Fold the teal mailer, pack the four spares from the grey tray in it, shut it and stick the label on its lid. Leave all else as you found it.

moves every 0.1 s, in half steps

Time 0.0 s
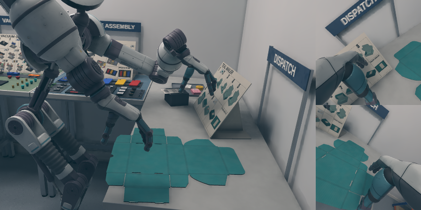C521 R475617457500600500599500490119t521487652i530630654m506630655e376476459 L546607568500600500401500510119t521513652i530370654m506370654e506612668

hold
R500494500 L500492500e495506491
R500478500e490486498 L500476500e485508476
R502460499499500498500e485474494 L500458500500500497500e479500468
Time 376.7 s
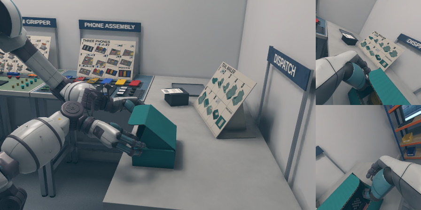C521 R483629478583546533537500407040t522528653i530588654m506588655e364630395 L492629534582545464459500409000t523452653i531433654m506435654e375629621

R439494416t500489500i500511500m500511500e436460412
R466482430492492506500t500491500i500508500m500509500e462448415
R487470462484482513500m500505500e497442430
R504460499480476516500e530450455
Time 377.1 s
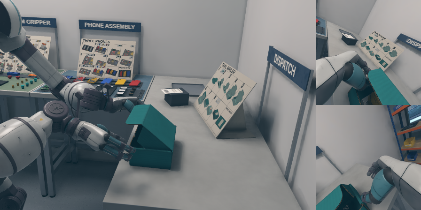C521 R474625464577552536545496411063t521516653i530600654m506600655e356621379 L492628534582545464459500409000t523452653i531433654m506435654e375628621

R517456525478474518500e552458481
R523454535478474518500e562462494
R523456535478472518500e566462498
R521458535478472520500e567462500
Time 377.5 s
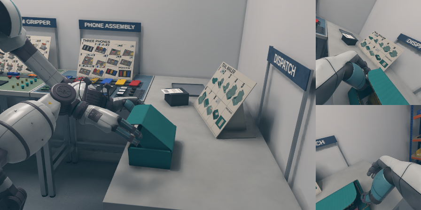C521 R478616472562568540562489422063t522516653i530600654m506600655e368612376 L492629534582545464459500409000t523452653i531433654m506435654e375628621

R522458536478474520500e569460506
R524454539478474518500e573458513
R523456541478472518500e572460516
R523456544480472519500e575460522
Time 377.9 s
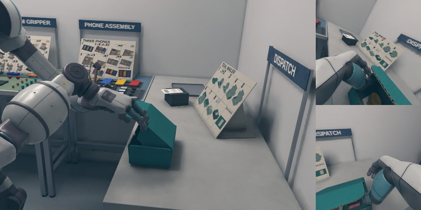C521 R482607480543582538578487439063t519516653i530600654m506600655e383604378 L492628535582545464460500408000t524451652i532432654m506435654e375628621

R525456544480474519500e578458529 Lt501475490i497518493
R525460547478476518500t504499500e576458536
R522468552478474518500e575462542
R521474560480474519500e574464550
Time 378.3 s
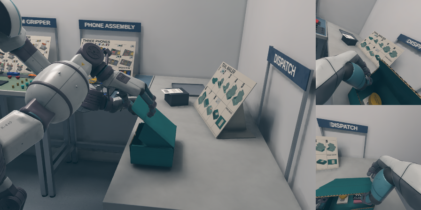C521 R486600490525592531590490457065t521514653i530600654m506600655e399595386 L492628534582545464460500409000t524451653i528432654m506435654e375628621

R520486569480474519500e575468560
R521488576480474516500t502502501e572466570
R517494581478474518500e569468575
R517494581478474518500e567464579
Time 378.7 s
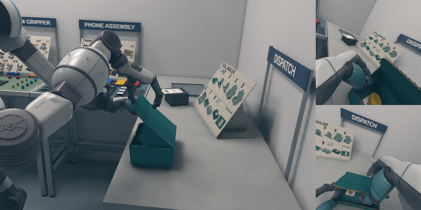C521 R489598506507598519597498476066t522514654i530600654m506600655e415588400 L492628534582545464460500409000t524451653i528432654m506435654e375628621

R517496581478474518500t502503500e561464582
R516498580480476516500e557464583
R516502577480476516500t501504500
R513522557486482514500
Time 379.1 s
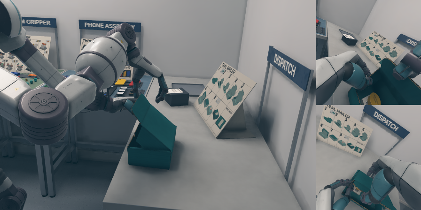C521 R491599520493600505599507492065t522514654i530600654m506600655e428580418 L492628534582545464460500409000t524451653i528433654m506435654e375629621

R511538535492488506500
R506550513497494503500t501504499
R501546502
R500528497t500503499
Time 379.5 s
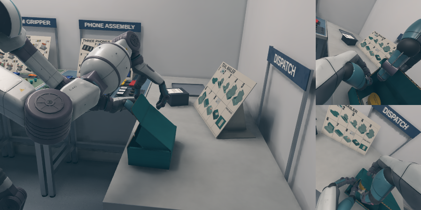C521 R492607525489599500599511498064t523516653i530600654m506600655e428583423 L492628534582545464459500409000t523451653i528433654m506435654e375629621

R502512499t499503500 Lt500475489m500506498
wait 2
Rt499502500 Lt500479492i501514494m500504498
Lt500492497i501505498m500502499
R502502499 Lt500501500i499500500m500499500
Li499500500
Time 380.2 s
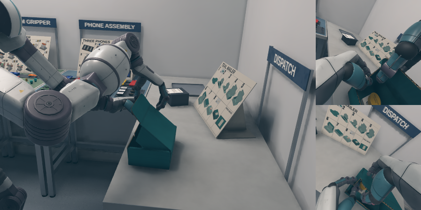C521 R492609525490599500599510498063t522516653i530600654m506600655e428583423 L492628534582545464459500409000t524453653i528432655m506434654e375629621

Rt499502501 Li499499500m500499500
Lt499500500m500499500
R502502499 Lt500502500i500498500m500497500
Lt499507500i501494499m500491500
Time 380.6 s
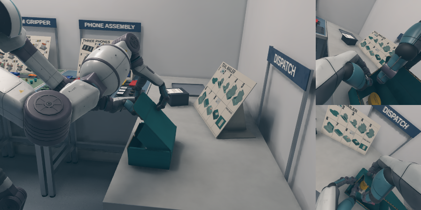C521 R492609525490599500599510498062t521518654i530600654m506600655e428584423 L492629534581545463459500409002t523454653i527429655m506434654e375629621

Rt500499500 Lt499510500i501488500m500489500
Rt500498499 Lt499512500i502488499m501487499
Lt499512500i501490500m500486500
Lt499512500i501491500m500488501
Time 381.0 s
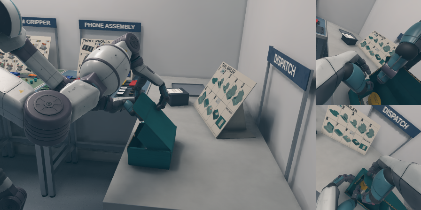C521 R492609525490599500599510498063t521516653i530600654m506600655e428584423 L492629534581545463459500409030t522467653i529416654m506418653e375629621

Ri500501500 Lt500511500i500491501m499489501
Lt500511500i500490500m500490500
Lt500511500i500490500m500490500
Lt500511500i500489500m500490500
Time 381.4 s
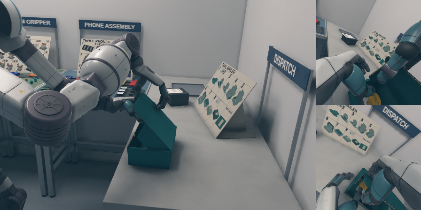C521 R492609525490599500599510498064t521516653i530601654m506600655e428584423 L492629534581545463459500409057t521481653i529404654m506403654e375628621

Lt500511500i500489500m500490500
Lt500511500i500489500m500489500
hold
Lt500503500
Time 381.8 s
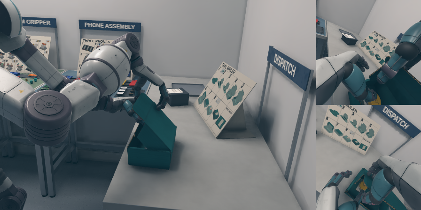C521 R492609525490599500599510498064t521516653i530601654m506600655e428584423 L492629534581545463459500409081t521493653i530391655m506392654e375628621

hold
Ri500499500
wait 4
L497500503
L468502524
L438506551e447482561
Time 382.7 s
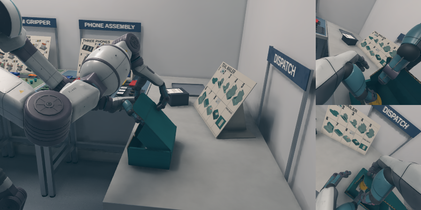C521 R492609525490599501599510498064t521516653i530600654m506600655e428583423 L490629536581545463459500409085t521495653i530389655m506389654e373628623

L444504577500502500500e442464584
Ri500500501 L469498592500504500500e449448593
L500498582500516500500
L521498558503528500500
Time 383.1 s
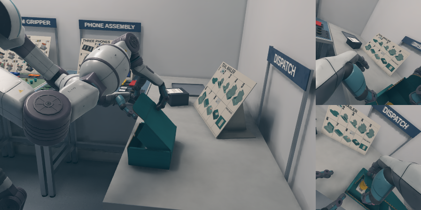C521 R492609525490599500599510498064t521516653i530601655m506600655e428584423 L482629553579545459454500411085t521495653i530389655m506389654e362618642

L522496531503524500500
L512496511500512500500
L504498502500506500500
Ri501499499 L503500500500506500500
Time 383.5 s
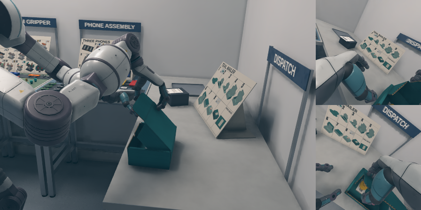C521 R492609525490599500599510498064t521516653i530600655m506600655e428584423 L485629557574546451444501417085t521495653i530389655m506389654e360610650

L504500499
L506500495500506500500e517478512
L507498489500508500500e536454522
Ri500499500 L508496491500506500500e544438526
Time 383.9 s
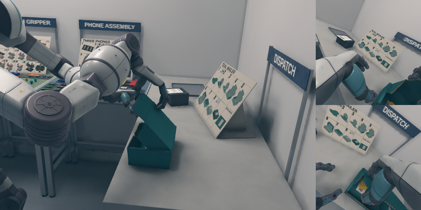C521 R492609525490599500599510498064t521516653i530600654m506600655e428584423 L486629556572546448441501419085t521495653i530389655m506389654e364605653

L506500498500504500500e543434527
Ri499500500 L505502509500504500500e537432529
L502506509501504502500e537432527
L503498495500506500500e548428518
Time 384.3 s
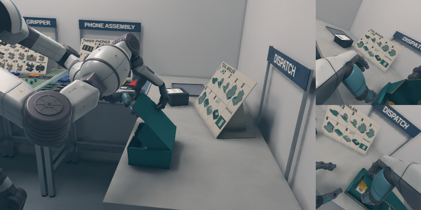C521 R492609525490599500599510498064t521516653i530600654m506600655e428584423 L487629556571545446438501421085t521495653i530389655m506389654e373591658

L504498486500508500500e554424513
L505500493501508502500e550420511
L506500508e544418510
L507500518501504502500e540416508
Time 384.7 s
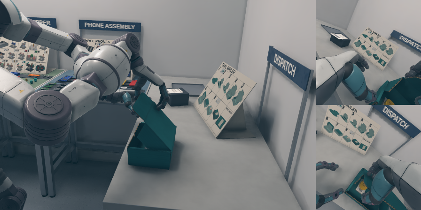C521 R492609525490599500599510498064t521516653i530600654m506600655e428583423 L488629554569545443435502424085t521495653i530389655m506389654e383575660

L505504509500506503500e544422503
L506500498500506503500e547424495
L507500499503506503500e546422491
L510494510504506502500e535426492
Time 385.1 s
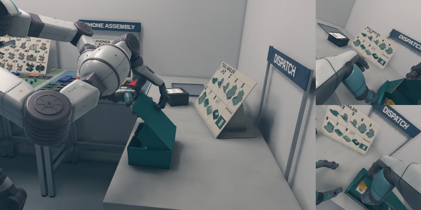C521 R492609525490599500599510498064t521516653i529600654m506601655e428583423 L489629555566545440432501427085t521495653i530389655m506389654e393558660

L508500509503506503500e516456500
L505500503503506503500
L504500499501506502500
L507496499500508500500
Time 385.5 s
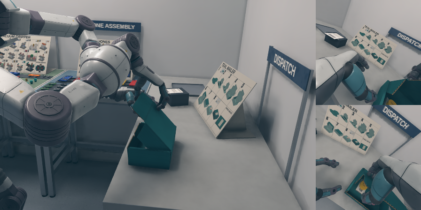C521 R492609525490599500599510498064t521516653i529600654m506601655e428584423 L491629557563547438429502429085t521495653i530389655m506389654e395553660

Ri501500501 L507500499500508500500
L507500499501506502500
L508500501501506502500
Ri500499500 L518500500500518500500
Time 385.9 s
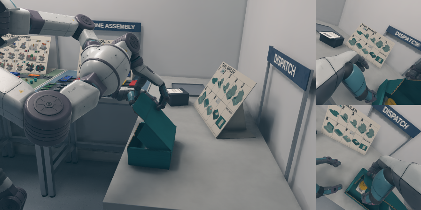C521 R492609525490599500599510498064t521516653i530601655m506601655e428584423 L492629556560547435426502433085t521495653i530389655m506389654e394552661

L531500500500530500500
L540498501503536500500
Ri500499499 L541498500503538500500
L541498500501538502500
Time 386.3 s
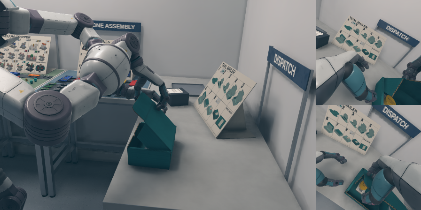C521 R492609525490599500599510498064t521516653i530600655m506601655e428584423 L499629555542548423411502454085t521495653i530389655m506389654e392549662

L540500501501538502500
L537498501503536500500
L533498499503532500500
L530498496501530502500
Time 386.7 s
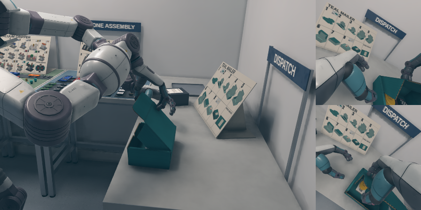C521 R492609525490599500599510498064t521516653i530600654m506601655e428584423 L506628555520550415402502479085t521495653i530389655m506389654e392554661

L524502498500524500500
L521502501500518500500e480584488
L521500504500518500500
Ri499500501 L524500501502520499500
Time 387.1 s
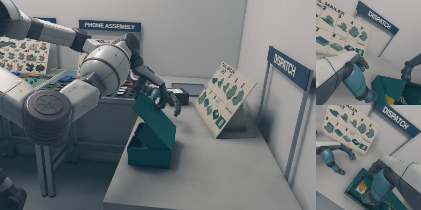C521 R492609525490599500599510498064t521516653i530600654m506601655e428583423 L510628554507550414400502493085t521495653i530389655m506389654e390570658

L532504498503528500500
L541500493501534502500
Ri500499500 L543500493501536502500
L541502490500536500500
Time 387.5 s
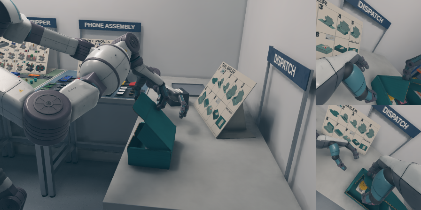C521 R492609525490599500599510498064t521516653i529600655m506601655e428583423 L517629553484552416402501519085t521495653i530389655m506389654e397581648

L540500488502538499500
L531508478503536500500
Ri501500499 L517518463503530500500e566500426
L501530450503522500500e546506442
